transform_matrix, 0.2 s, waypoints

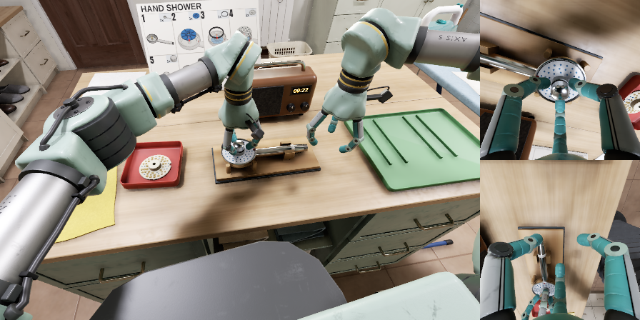R 443 -347 119, 0 0 -100, -81 59 0, 63, tips 0 -39 146, 34 20 146, -34 20 147. L 519 -131 78, 0 0 -100, -67 74 0, 35, tips 0 25 147, 23 -13 146, -22 -12 147. Base. Head -15 50. Camera 101 -23 533, 62 -16 -77, -26 -97 0
right matrix: -0.586 -0.811 -0.001 0.443 -0.811 0.586 0.002 -0.347 -0.001 0.002 -1.000 0.119; gripper: 0.063; thumb: 0.000 -0.039 0.146; index: 0.034 0.020 0.146; middle: -0.034 0.020 0.147
left matrix: -0.741 -0.672 0.000 0.519 -0.672 0.741 0.000 -0.131 0.000 0.000 -1.000 0.078; gripper: 0.035; thumb: 0.000 0.025 0.147; index: 0.023 -0.013 0.146; middle: -0.022 -0.012 0.147
base: 0.000 0.000 0.000
head: -0.262 0.871

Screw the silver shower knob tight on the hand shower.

right thumb: 0.000 -0.040 0.147; index: 0.034 0.019 0.147; middle: -0.034 0.020 0.146
left matrix: -0.744 -0.668 -0.004 0.519 -0.668 0.744 0.000 -0.131 0.003 0.003 -1.000 0.078; gripper: 0.021; thumb: 0.000 0.021 0.146; index: 0.016 -0.009 0.146; middle: -0.014 -0.008 0.147
head: -0.260 0.871
